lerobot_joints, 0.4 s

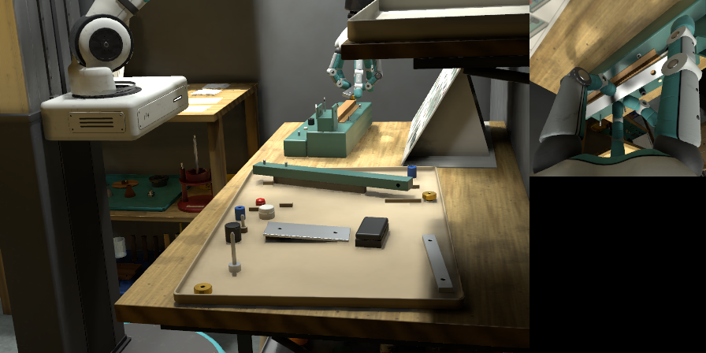R joints -35 38 82 1 67 -142, 536 339 122, -13 -6 -99, -99 7 12, 18, tips 0 -17 134, 100 -32 140, 10 13 132, -10 14 132, -89 -29 145. Torso joints 574. Base. Camera 764 -1410 438, -24 93 -29, 97 24 -6
{"j1.pos": -34.8, "j2.pos": 38.2, "j3.pos": 82.3, "j4.pos": 1.4, "j5.pos": 67.5, "j6.pos": -141.8, "grip.pos": 11, "thumb_x.pos": 0.0, "thumb_y.pos": -17.4, "thumb_z.pos": 133.6, "index_x.pos": 99.8, "index_y.pos": -32.5, "index_z.pos": 140.1, "middle_x.pos": 9.6, "middle_y.pos": 13.5, "middle_z.pos": 132.2, "ring_x.pos": -9.8, "ring_y.pos": 13.5, "ring_z.pos": 132.3, "little_x.pos": -88.8, "little_y.pos": -29.2, "little_z.pos": 145.3, "t1.pos": 573.6, "forward.pos": 0.0, "left.pos": 0.0, "turn_left.pos": 0.0}

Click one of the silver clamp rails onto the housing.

{"j1.pos": -34.6, "j2.pos": 41.1, "j3.pos": 83.5, "j4.pos": 1.7, "j5.pos": 63.1, "j6.pos": -142.3, "grip.pos": 2, "thumb_x.pos": 0.0, "thumb_y.pos": -10.4, "thumb_z.pos": 127.6, "index_x.pos": 99.6, "index_y.pos": -32.4, "index_z.pos": 140.5, "middle_x.pos": 11.6, "middle_y.pos": 8.5, "middle_z.pos": 130.2, "ring_x.pos": -10.8, "ring_y.pos": 9.5, "ring_z.pos": 130.8, "little_x.pos": -88.7, "little_y.pos": -29.2, "little_z.pos": 145.4, "t1.pos": 573.7, "forward.pos": 0.1, "left.pos": 0.0, "turn_left.pos": 0.0}
